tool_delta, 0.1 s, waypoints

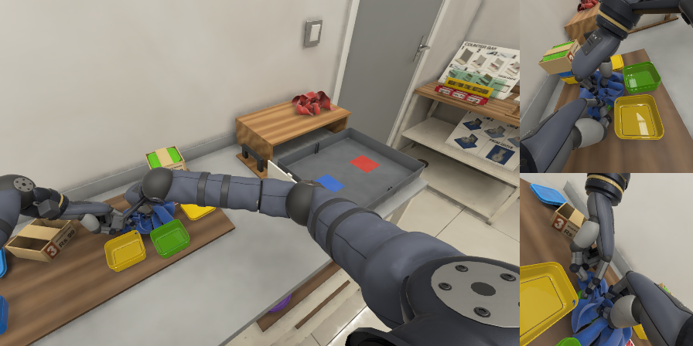R -317 524 449, -6 98 18, -86 -14 50, 0, tips 18 38 125, 22 55 127, 1 50 126, -12 47 122, -27 49 109. L -389 532 369, 14 96 -26, -53 -15 -83, 0, tips 33 -78 95, 30 -110 121, 5 -40 64, -10 -37 59, -22 -38 55. Base. Head -34 40. Camera 563, 0 64 77, 100 0 0

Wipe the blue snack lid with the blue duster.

R486514509500502500501t503540477i495470485m504488493r500500500l499501500 L497501506497499498500t500499499i496504502m500500501r500501501l500500500 B500500500 E501499
